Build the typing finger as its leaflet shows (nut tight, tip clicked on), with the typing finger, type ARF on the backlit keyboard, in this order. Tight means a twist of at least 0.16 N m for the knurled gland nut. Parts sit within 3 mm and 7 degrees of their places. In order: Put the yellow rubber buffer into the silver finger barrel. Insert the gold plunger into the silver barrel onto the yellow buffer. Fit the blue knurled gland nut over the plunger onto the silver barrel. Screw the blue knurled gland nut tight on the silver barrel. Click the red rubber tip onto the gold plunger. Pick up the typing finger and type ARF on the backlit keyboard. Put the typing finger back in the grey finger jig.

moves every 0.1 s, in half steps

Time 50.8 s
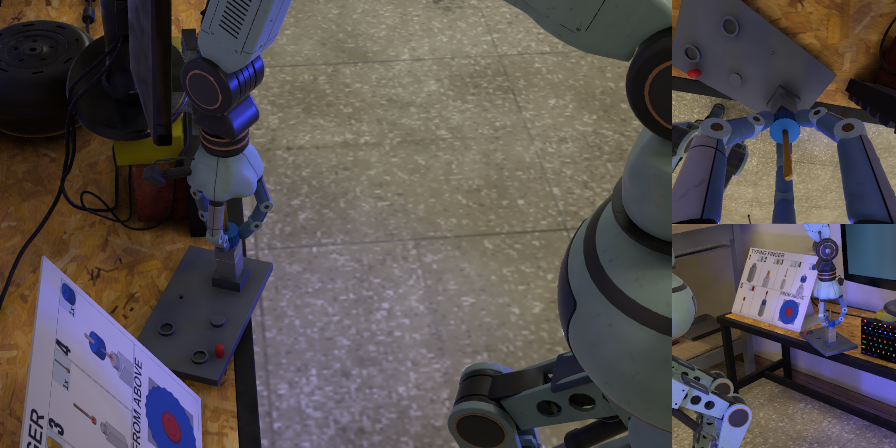C543 R464752517497600500527500596025t500480646i519510646m482511646e501613496

R500498502500520500500
Rt500506498i490496496m507495497
R498500500t500504499i491497497m506496498
Ri493498497m505496498
R500500500500498500500t500502499i497499499m502498499
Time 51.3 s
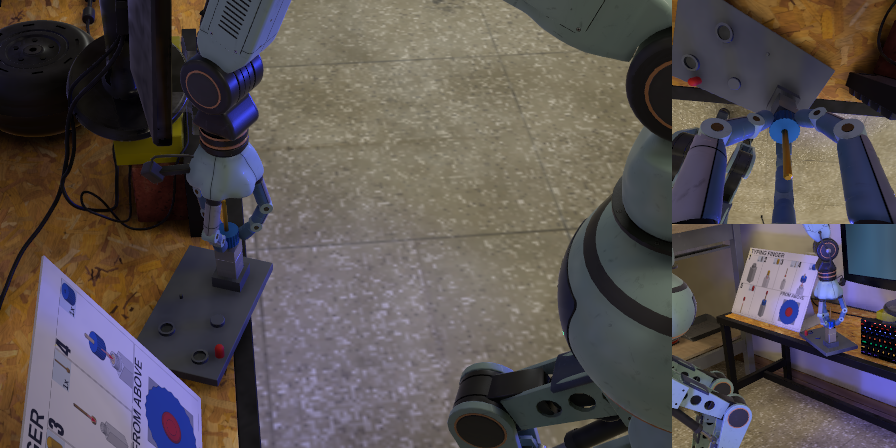C543 R464752517497600501531500595026t500479646i519511647m482510646e501613496

R500500500500494500500t500500499i501500500m500501500
R500500500502464500500t500497500i503501500m498502500
R500500500502428500500t500496500i504502500m497502500
R500500500502408500500t500497500
R500500500502402498500
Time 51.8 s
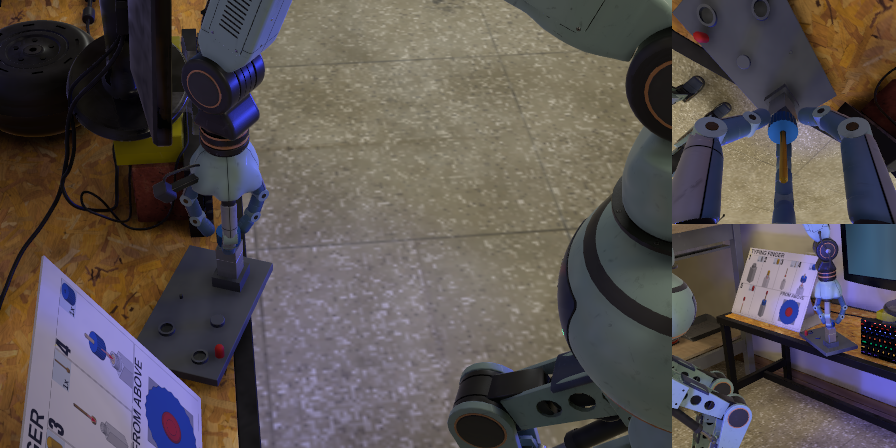C543 R464752517497600501475499597034t500475646i523513647m478512646e501613497

R500500500504400499500
R500500500504400499500t500499500m499501500
R500500500502400498500
R500500500502398498500t500499501
R500500500502400498500t500499501
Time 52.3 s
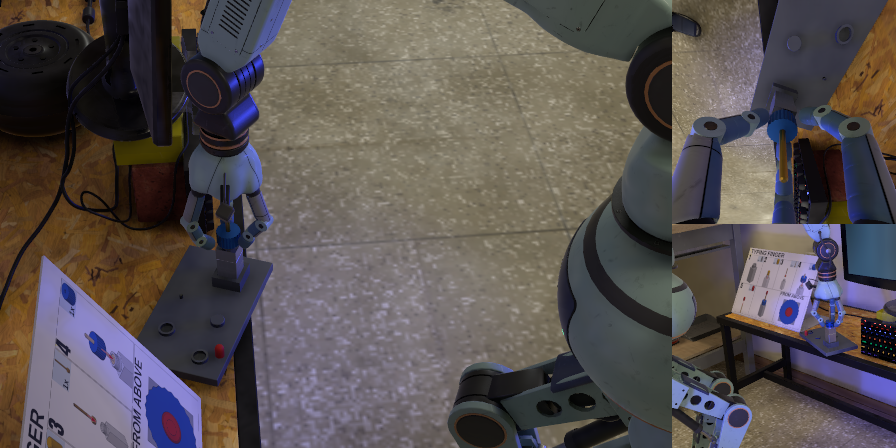C543 R464752517497600501410497544036t500474646i523513647m477513646e501613496

R500500500502400498500
R500500500504400499500
R500500500504400501500
R500500500502400498500
R500500500502400498500
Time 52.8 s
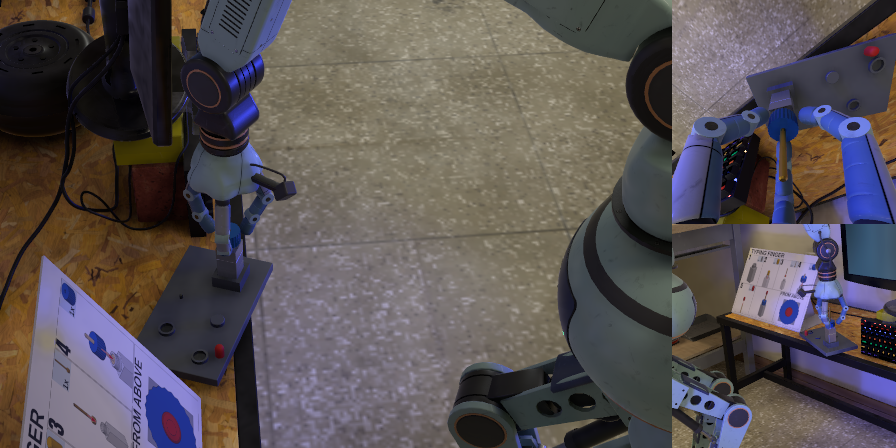C543 R464752517497600501417498445037t500473647i523513647m477513646e501613497

R500500500504400499500
R500500500504398499500
R500500500502400498500
R500500500502402498500
R500500500504400499500
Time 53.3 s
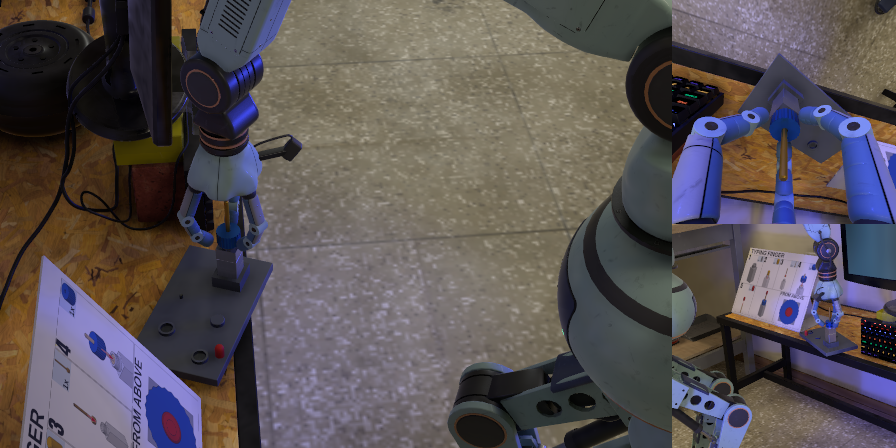C543 R464752517497600501497501400037t500473647i523513647m477513646e501613497

R500500500504398499500
R500500500502400498500
R500500500502402500500
R500500500502434500500
R500500500502474500500
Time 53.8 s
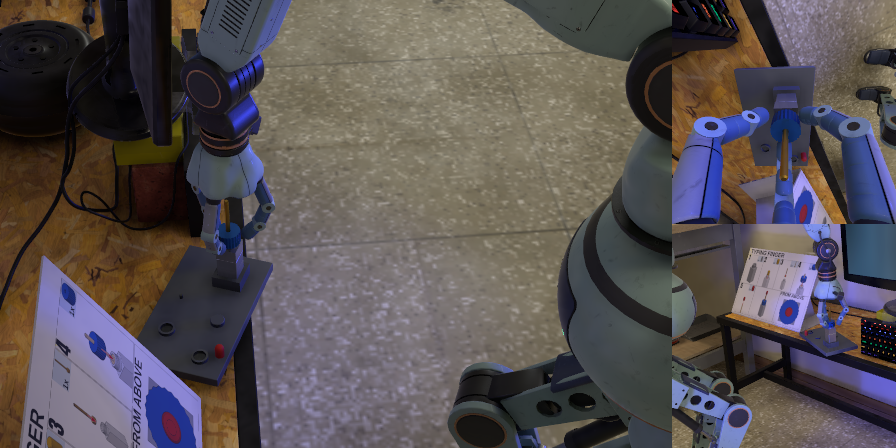C543 R464752517497600501566503425037t500473647i523513647m477513646e501613496

hold
hold
R500500500500504500500t500504500i496498500m502498501
R500500500500506500500t500506500i495498500m503498501
R500500500500506500500t500506500i495498500m504498500
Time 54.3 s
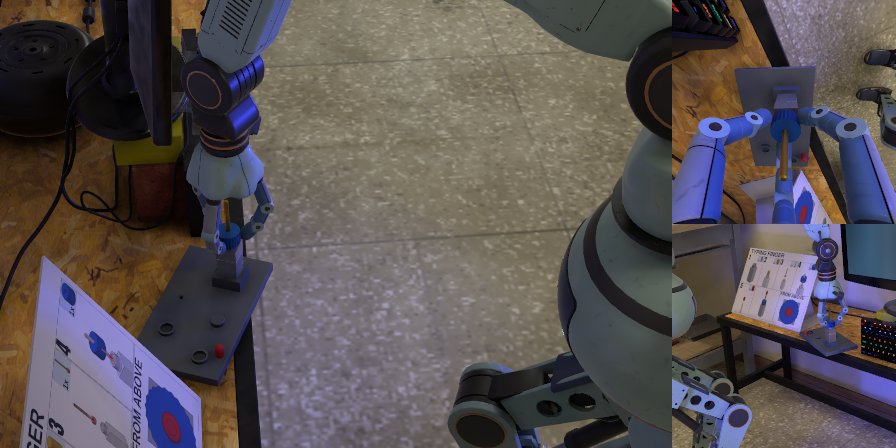C543 R464752517497600501566503425030t500478647i521512647m479512647e501613496

R500500500498510500500t500506500i499500500m505497500
R500500500498540500500t500506500m505497500
R500500500498574500500t500502499i496498499m503498499
R500500498498592502500t500505497i490495496m506496496
R500500498498598502500t500507496i484493493m510494494
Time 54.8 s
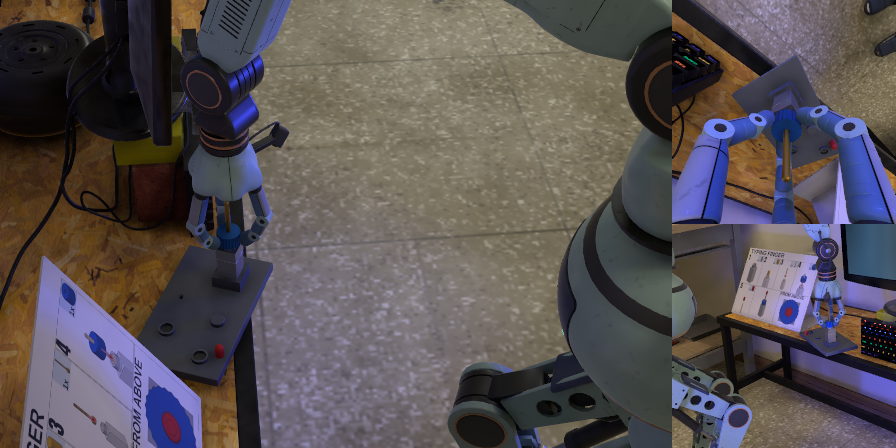C543 R464752517497600501515501401026t500481647i521511647m482510647e501613496

R500500500496600501500t500509496i484493493
R500500500496600501500m511495495
R500500500496600501500i486494494m511496495
R500500500498602502500
R500500500498602502500
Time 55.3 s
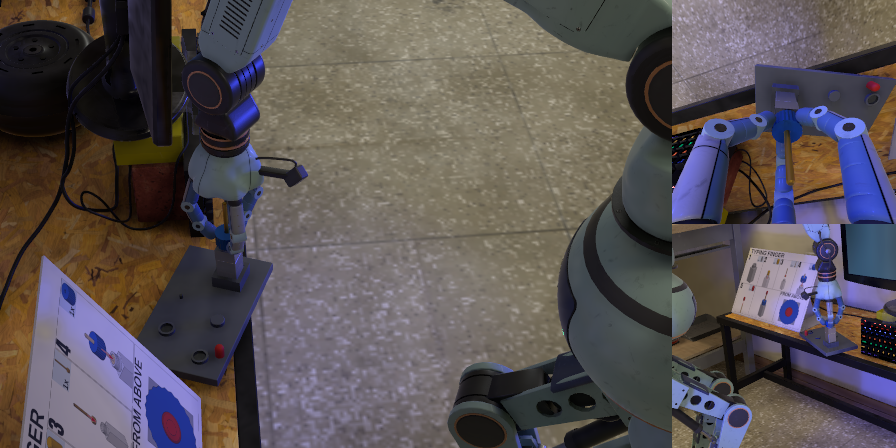C543 R464752517497600501428499431025t500481646i521511647m482510646e501613496

R498500500496600501500
R498500500496600501500
R500500500496600501500
R500500500498602502500
R498500500498602502500
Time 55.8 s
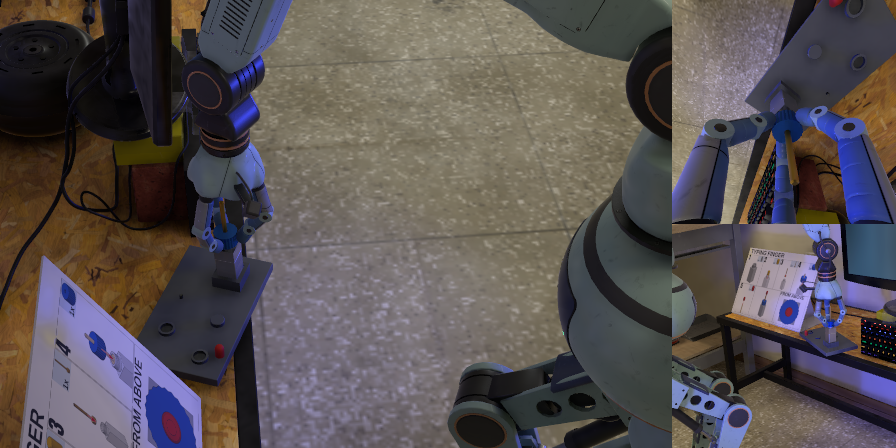C543 R464752517497600501402497519025t500482646i521511647m482510646e501613496

R498500500496600501500
R500500500496600501500t500507497i485495494m511497495
R500500500498600502500
R498500500498600502500
R498500500498600502500
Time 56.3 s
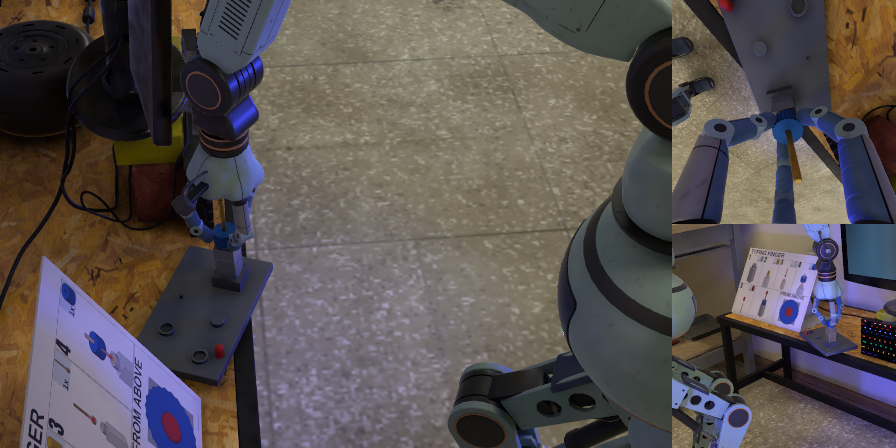C543 R464752517498600501459498591025t500482646i521511647m482511646e501613496

R500500502498600502500
R500500502497600503500
R500500500497594503500
R500500500498558502500
R500500500500520500500
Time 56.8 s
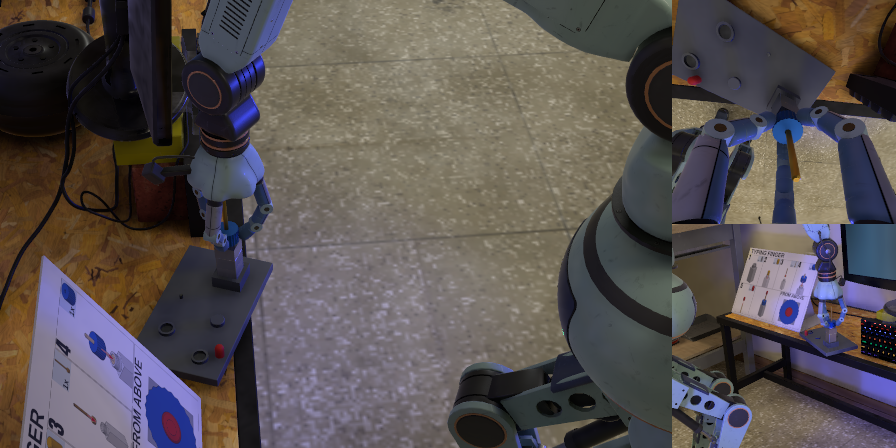C543 R464752517497600501530500595025t500482646i521512647m482511646e501613497

Rt501504499i486495494m509497497
Rt501503499i487496495m507498498
Rt500502499i490497496m506499498
R500500500500498500500t500501499i497499499m502499499
R500500500500488500500t500499500i501500500m499500500
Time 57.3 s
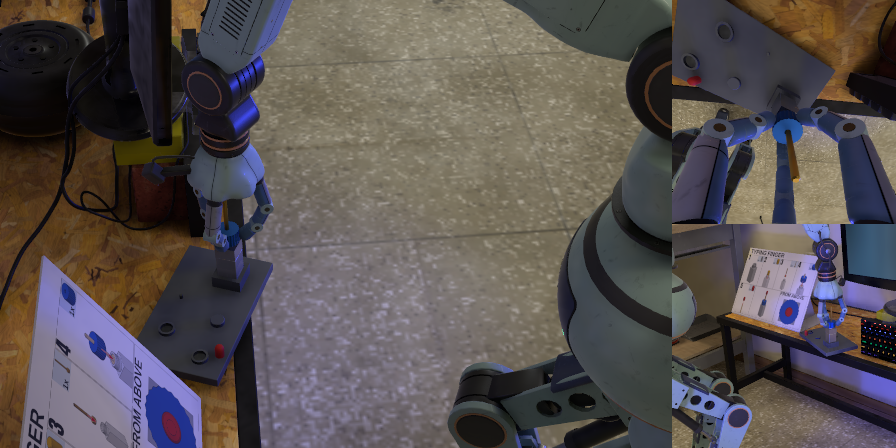C543 R464752517497600501529500596027t500481646i521512648m481511646e501613496

R500500502502454500500t500497500i503501500m498501500
R500500502502416498500t500495500i504502500m496503500
R500500500502396498500t500493500i503502499m496504500
R500500500502392498500t500493500i501501499m496503500
R500500500504392499500t500496500m499500500
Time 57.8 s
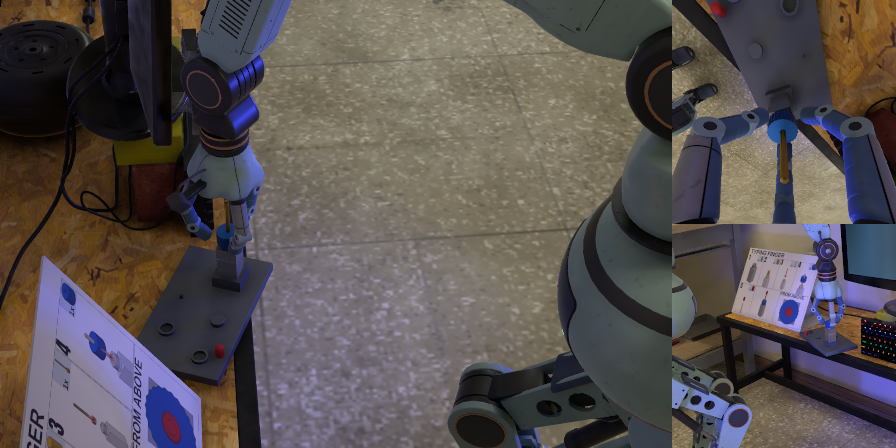C543 R464752517497600501448498585039t500473646i524514647m476515646e501613497

R500500500504392499500t500499500i499500500
R500500500502392498500t500501500
R500500500502390498500
R500500500502392498500
R500500500504392499500
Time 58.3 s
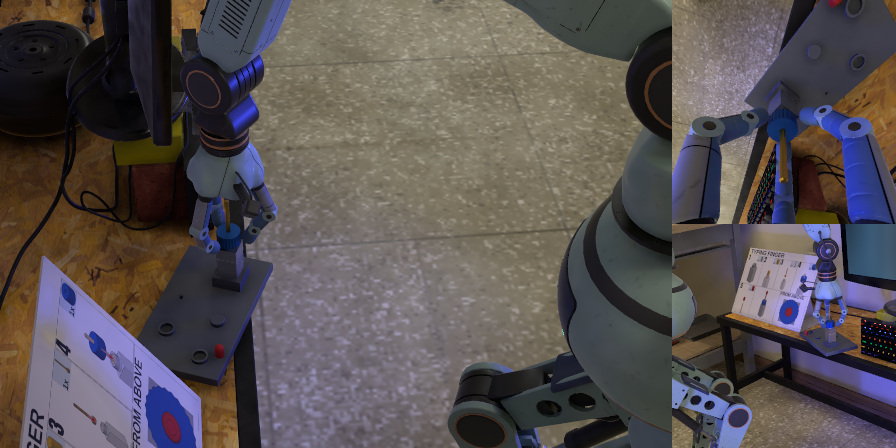C543 R464752517497600501401497510038t500473646i524514647m477513646e501613497

R500500500504390499500
R500500498502392498500
R500500500502392498500
R500500500504390499500
R500500500504390499500
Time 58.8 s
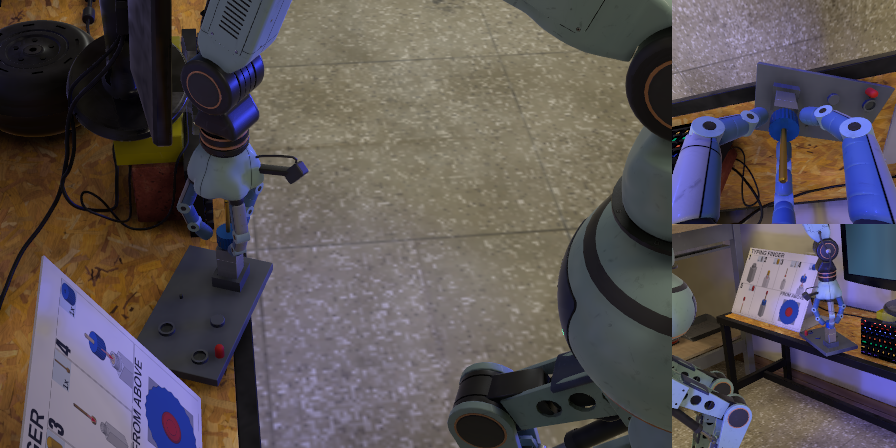C543 R464752517497600501441499419038t500473646i524514647m477513646e501613497

R500500500502392498500
R500500500502392498500
R500500500504390501500
R500500500504392501500
R500500500504400499500
